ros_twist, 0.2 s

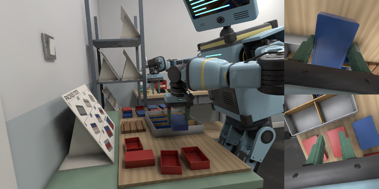R 421 -194 174, 1 38 -92, 99 -10 -3, 29. L 404 232 109, 0 -17 -99, 100 -5 1, 64. Base. Camera 610 909 344, -8 -98 -16, -99 9 -5

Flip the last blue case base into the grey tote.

right_twist: {linear: {x: 0.014, y: 0.083, z: 0.007}, angular: {x: 0.53, y: -0.02, z: 0.08}}
right_gripper: {position: 0.029}
left_twist: {linear: {x: 0.015, y: -0.100, z: 0.035}, angular: {x: -0.63, y: 0.02, z: 0.03}}
left_gripper: {position: 0.059}
cmd_vel: {linear: {x: 0.000, y: 0.000}, angular: {z: 0.00}}
